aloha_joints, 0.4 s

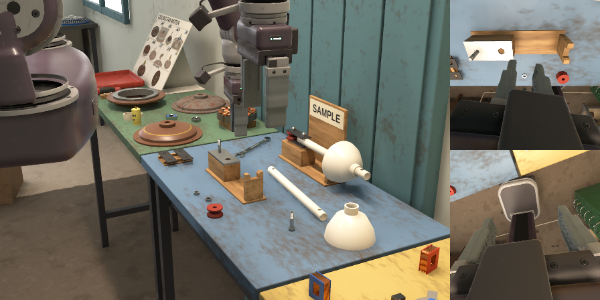R joints -11 15 18 115 1 32 11, 382 -121 1144, 0 1 -100, 0 -100 -1, 94. L joints 17 51 24 79 -1 26 -19, 477 315 967, 0 0 -100, -5 -100 0, 26. Torso joints 889. Camera 125 -855 1368, 25 90 -35, 96 -27 -2
[0.291, 0.888, 0.421, 1.383, -0.014, 0.449, -0.330, 0.28, -0.199, 0.256, 0.322, 2.013, 0.018, 0.552, 0.184, 1.00, 0.889]

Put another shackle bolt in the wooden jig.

[0.098, 0.884, 0.436, 1.390, 0.002, 0.428, -0.138, 0.28, -0.013, 0.290, 0.334, 1.985, -0.003, 0.533, 0.015, 1.00, 0.889]
